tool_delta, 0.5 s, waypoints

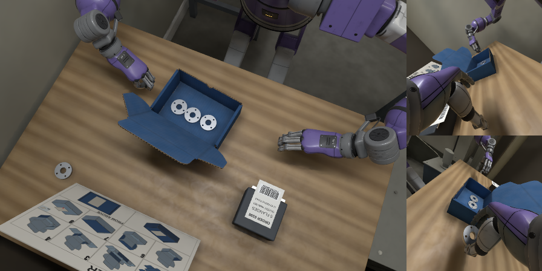R -202 908 463, 1 100 -1, 79 -1 -61, 48, tips 15 14 125, 24 76 125, 7 77 125, -10 42 58. L 266 889 243, -26 97 5, 95 26 -19, 89, tips 15 5 124, 21 -99 125, 4 -99 125, -13 -99 122. Base. Camera 1792, -1 96 29, 100 1 0

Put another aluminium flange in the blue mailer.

R519574481500500500484t500508499i500497500m500495499r500500500 L499499500500500500499t500500500i500501500m500500500r500500500 B500500500
